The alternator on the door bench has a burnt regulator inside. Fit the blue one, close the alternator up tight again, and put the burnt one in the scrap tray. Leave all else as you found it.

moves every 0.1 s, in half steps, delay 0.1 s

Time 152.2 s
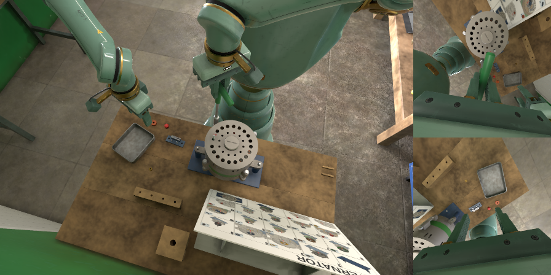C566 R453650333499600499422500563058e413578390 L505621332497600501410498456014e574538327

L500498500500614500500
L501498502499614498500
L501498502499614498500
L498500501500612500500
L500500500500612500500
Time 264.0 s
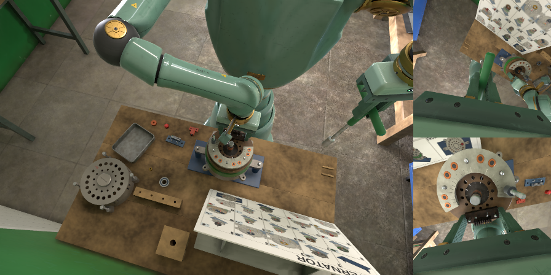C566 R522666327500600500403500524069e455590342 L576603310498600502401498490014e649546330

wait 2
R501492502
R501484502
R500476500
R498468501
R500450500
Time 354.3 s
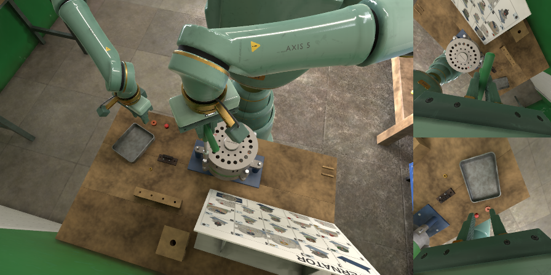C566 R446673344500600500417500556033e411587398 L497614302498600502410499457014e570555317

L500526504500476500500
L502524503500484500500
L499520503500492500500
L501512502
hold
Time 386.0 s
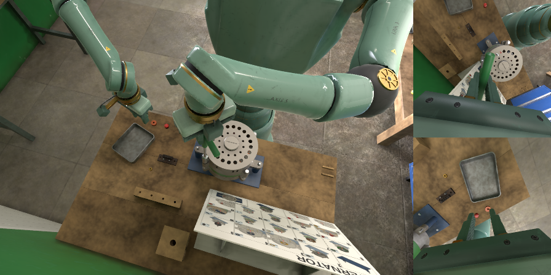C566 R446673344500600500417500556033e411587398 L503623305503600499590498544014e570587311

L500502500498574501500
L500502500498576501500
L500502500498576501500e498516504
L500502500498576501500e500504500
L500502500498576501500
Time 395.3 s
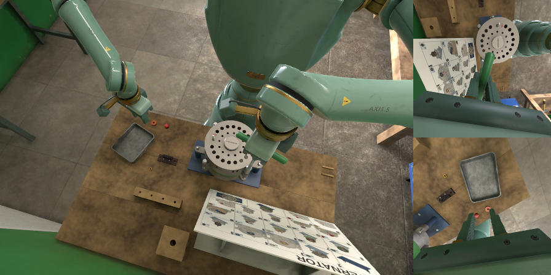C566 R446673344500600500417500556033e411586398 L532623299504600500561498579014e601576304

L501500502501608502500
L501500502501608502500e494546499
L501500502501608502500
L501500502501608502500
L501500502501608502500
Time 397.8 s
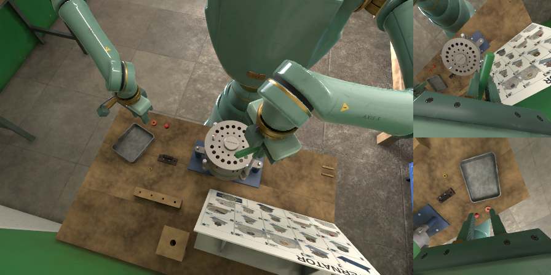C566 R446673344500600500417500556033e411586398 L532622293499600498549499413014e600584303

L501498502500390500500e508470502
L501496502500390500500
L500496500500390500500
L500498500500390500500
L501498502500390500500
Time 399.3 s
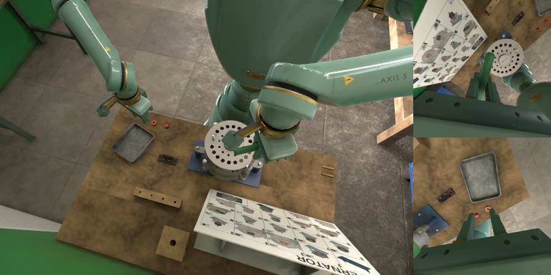C566 R446673344500600500417500556033e411586398 L529622299502600502464499593014e599553310

L503498501501390502500e491472515
L501496502501390502500e497488507
L501496502500392500500e498498501
L500496500500390500500e500500500
L503498501500390500500e498498501
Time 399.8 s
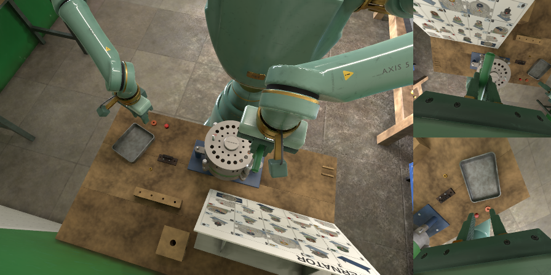C566 R446673344500600500417500556033e411586398 L527621297499600503402498519014e597547313

L503498501500390500500e502502499
L501498502500396500500
L501500502500408500500
L501498502500426500500
L501496502500444500500
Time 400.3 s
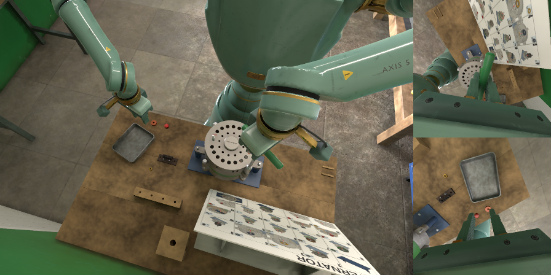C566 R446673344500600500417500556033e411587398 L528622293497600501427498432014e596545314

L501496502500464500500
hold
L501498502500496500500
hold
hold
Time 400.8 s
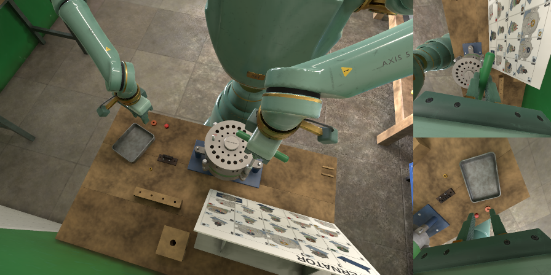C566 R446673344500600500417500556033e411587398 L528621293497600500449499414014e595542316

L500500500
L500502500
L500506500
L500508500
L502508499500516500500
L500504500500556500500
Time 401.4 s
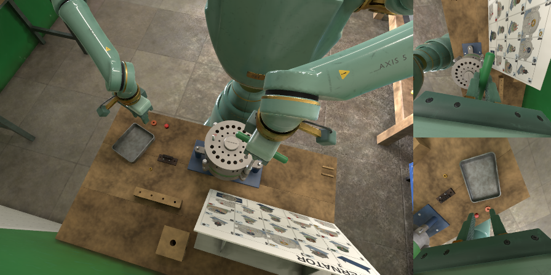C566 R446673344500600500417500556033e411587398 L528623293497600500449499414014e594543316

L500500500498592501500
L500498500498608501500
L500498500501610502500
L500500500500610500500
L500500500500610500500
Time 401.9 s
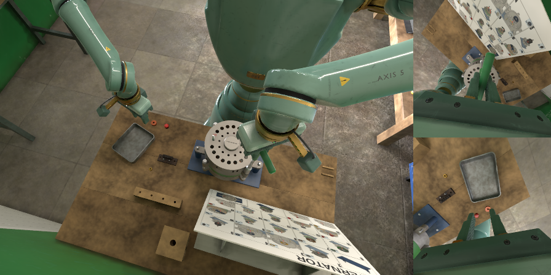C566 R446673344500600500417500556033e411587398 L527623295498600502404498473014e598551311

L500500500500612500500
L500500500500610500500
L501500502500610500500
L501500502498610501500
L501500502500610500500
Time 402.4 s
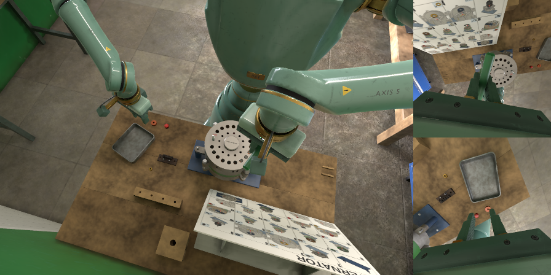C566 R446673344500600500417500556033e411587398 L527623298500600503425498566014e601562306

L500500500500612500500
L500500500500610500500
L500500500498610501500
L501500502498610501500
L501500502498610501500
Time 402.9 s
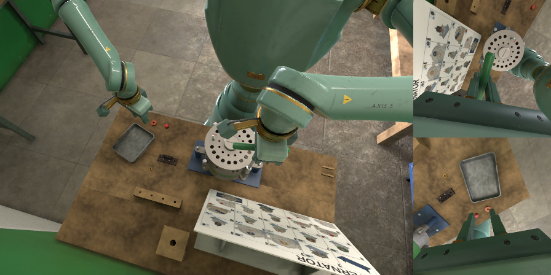C566 R446673344500600500417500556033e411587398 L530623299503600502516498599014e602573304

L501500502498610501500
L501498502498610501500
L501498502498610501500e492546498
L501498502498610501500
L500500500498610501500
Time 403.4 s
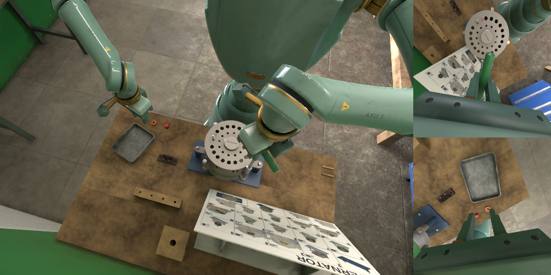C566 R446673344500600500417500556033e411587398 L533623297503600499592498540014e601583303

L500500500498610501500
L501500502498610501500
L501500502499610503500e497524502
L500500500501610502500e498510501
L500500500501610502500e500502500
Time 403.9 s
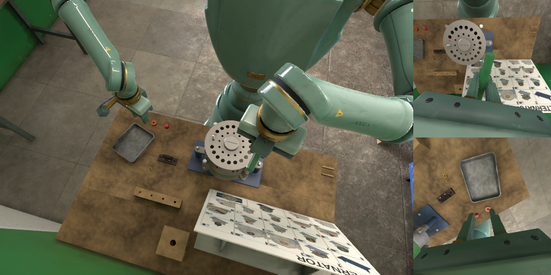C566 R446673344500600500417500556033e411587398 L533623294500600497583498445014e599591303

L498500501500610500500e500502500
L500500500500610500500e500502500
L500500500501610502500e500500500
L500500500501612502500
L501498502500612500500
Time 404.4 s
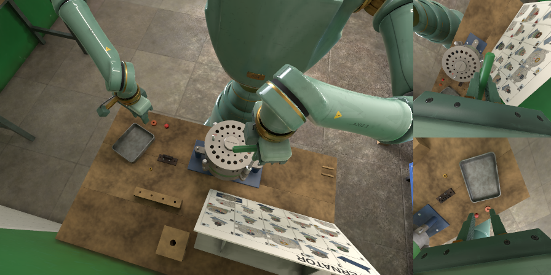C566 R446673344500600500417500556033e411587398 L530624292498600499499499400014e598592303

L499496503500594500500
L501492502500552500500
L501488502
L501486502501492502500
L501490502500450500500
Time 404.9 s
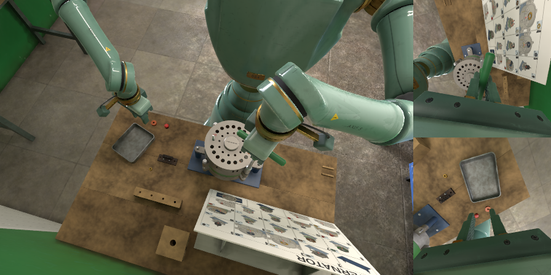C566 R446673344500600500417500556033e411587398 L528623293497600500440498420014e597595304

L500496500500408500500
L500498500500388500500
L501498502500386500500
L501496502498388501500
L501496502498388501500e512466500
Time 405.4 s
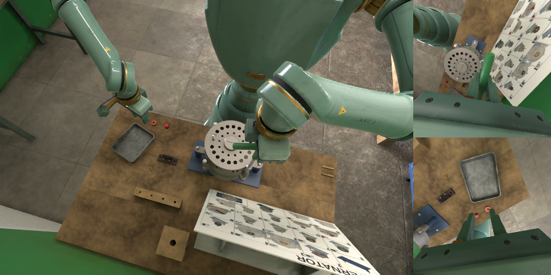C566 R446673344500600500417500556033e411587398 L530622292498600499510499401014e599586303

L501496502500386500500
L501498502500386500500e506468501
L498498501500386500500
L499498503501388502500
L500496500500386500500
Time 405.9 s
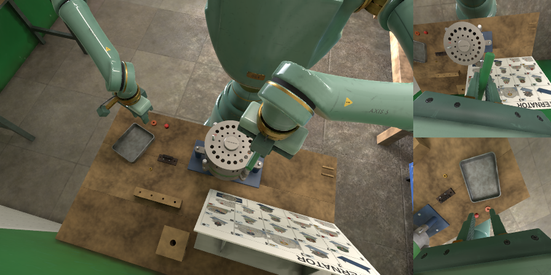C566 R446673344500600500417500556033e411587398 L533622294501600497590498457014e602577303

L501496502500386500500
L498496501500386500500
L498498501500386500500
L500498500500386500500
L501498502500386500500
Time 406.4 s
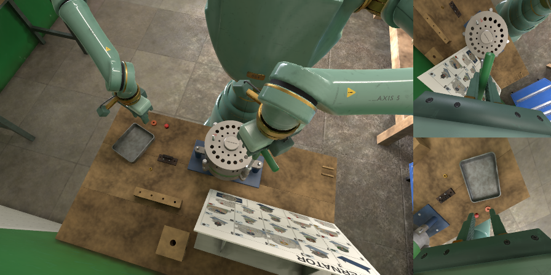C566 R446673344500600500417500556033e411587398 L533622298503600499583499555014e602566305

L501498502500388500500
L500498500500386500500
L500496500500386500500
L502496499500386500500
L503498501500388500500
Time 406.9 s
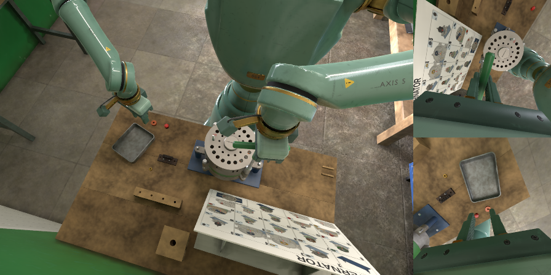C566 R446673344500600500417500556033e411587398 L529622299502600501495499600014e600555309

L503498501500386500500
L501498502500388500500
L502496499501390502500e495486508
L503496501500402500500e500498500
L503498501500420500500e502506496
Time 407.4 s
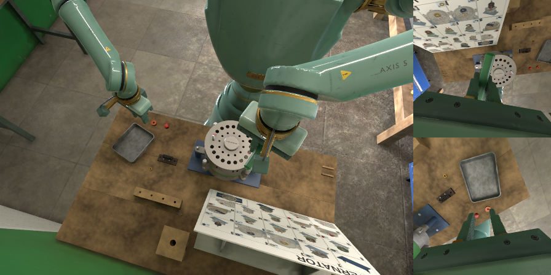C566 R446673344500600500417500556033e411587398 L527622297500600503412498548014e597547313

L501498502500440500500
L501500502500460500500e503504498
L501498502500480500500
hold
hold
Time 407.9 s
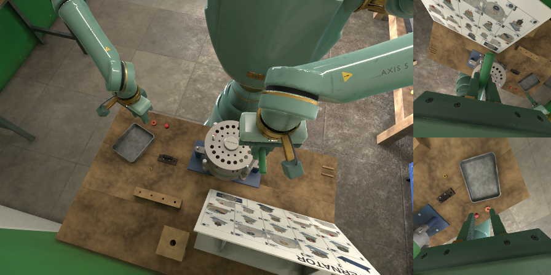C566 R446673344500600500417500556033e411586398 L527622296499600503400499501014e597547313

L500498500
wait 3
L499500503500498500500
L498504501
L498506501
L500508500498510501500
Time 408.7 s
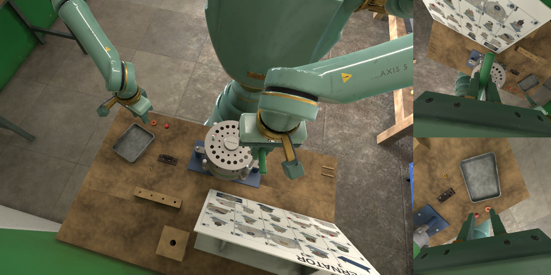C566 R446673344500600500417500556033e411587398 L527622296498600503400498500014e597548313

L501504502498550501500
L500500500500590500500
L500498500500612500500
L500498500500614500500
L500498500498614501500
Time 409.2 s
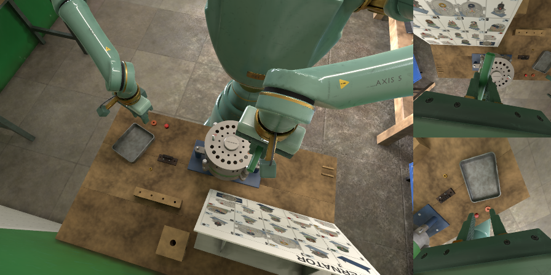C566 R446673344500600500417500556033e411587398 L527623297500600503414498552014e599554309

L500500500498612501500
L500500500498614501500
L500500500498614501500
L500500500498616501500
L498500501498614501500
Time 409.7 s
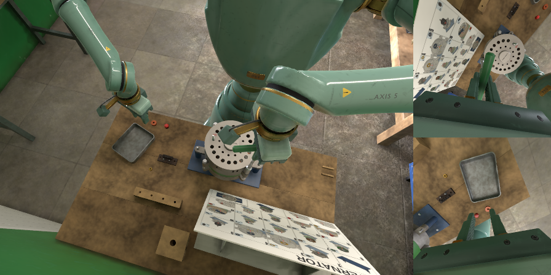C566 R446673344500600500417500556033e411587398 L530623299503600502500498600014e602566305

L499500503498612501500
L501500502498612501500
L501500502498614501500
L500500500498614501500
L500500500498614501500
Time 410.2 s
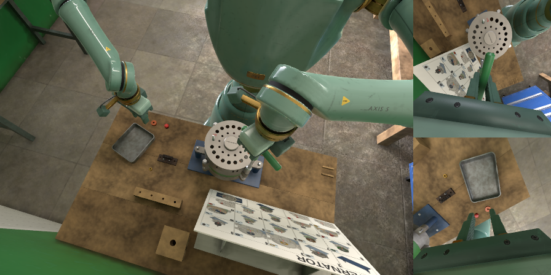C566 R446673344500600500417500556033e411587398 L533623298503600499586498551014e602576303

L500500500499614503500
L500500500499614503500
L500498500499614503500
L498500501499614503500e489548502
L498500501499614503500
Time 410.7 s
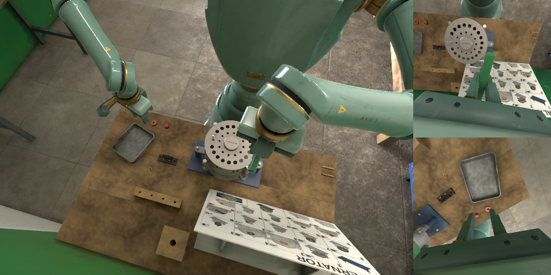C566 R446673344500600500417500556033e411587398 L533623294501600497588498452014e600586303

L500500500499614503500e494524502
L500500500499612503500e503506501
L500500500499612503500e500506500
L500498500498614501500
L500498500500614500500
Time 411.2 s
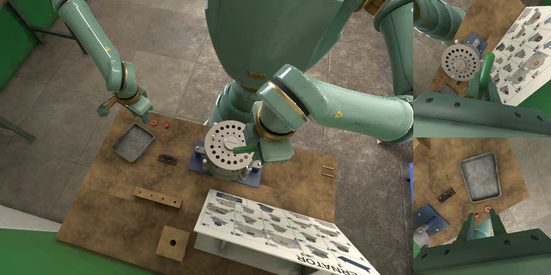C566 R446673344500600500417500556033e411587398 L530623292498600498505498400014e598591304

L500498500500604500500
L500494500499564503500
L501490502499524503500
L500486500498498501500
L499490503500458500500
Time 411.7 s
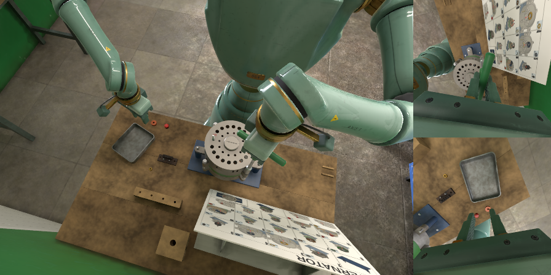C566 R446673344500600500417500556033e411587398 L528623293497600500439498421014e596596304

L501494502500414500500
L503498501500390500500e514468496
L501498502501386502500
L499498503501386502500
L500498500500388500500
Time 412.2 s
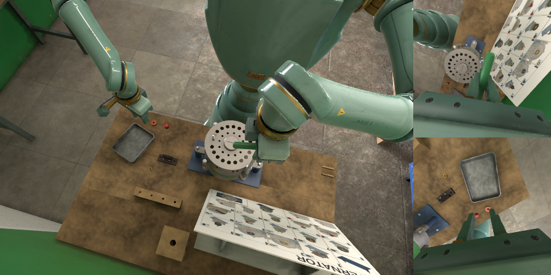C566 R446673344500600500417500556033e411587398 L530622292498600498506498400014e599589303

L500498500500386500500
L500496500500386500500
L499496503500386500500e508470502
L499498503500386500500
L499498503500388500500
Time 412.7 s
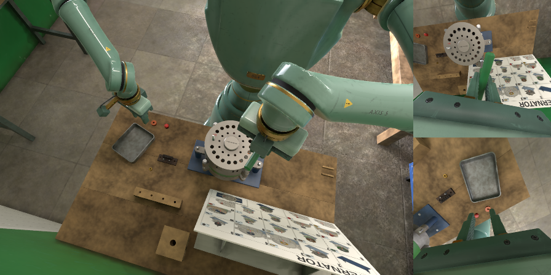C566 R446673344500600500417500556033e411587398 L533622294500600497589499454014e601578303

L500496500500388500500
L500496500500386500500
L500498500500388500500
L500498500500388500500
L499498503500388500500
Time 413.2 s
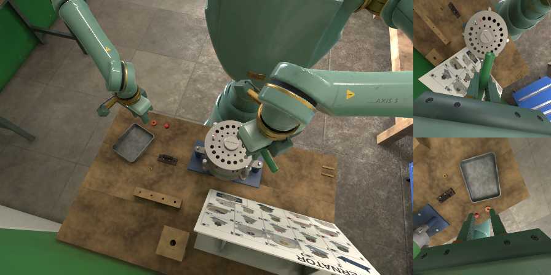C566 R446673344500600500417500556033e411587398 L533622297502600499585499552014e602568305

L499496503500386500500
L500496500500388500500
L502496499500386500500
L502498499501386502500
L501498502500386500500
